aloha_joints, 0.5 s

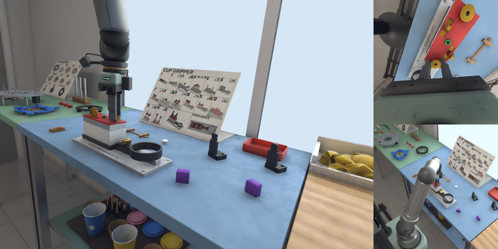R joints 9 27 47 107 -23 56 -77, 463 222 109, 0 0 -100, 82 57 0, 25. Torso joints 476. Base. Camera 114 -286 246, 79 56 -25, 59 -80 8
[0.160, 0.471, 0.813, 1.862, -0.402, 0.983, -1.345, 0.22, 0.476, 0.000, 0.000, 0.000]

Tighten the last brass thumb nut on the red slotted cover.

[-0.008, 0.408, 0.588, 1.865, -0.269, 0.951, -0.443, 0.00, 0.476, 0.000, 0.000, 0.000]
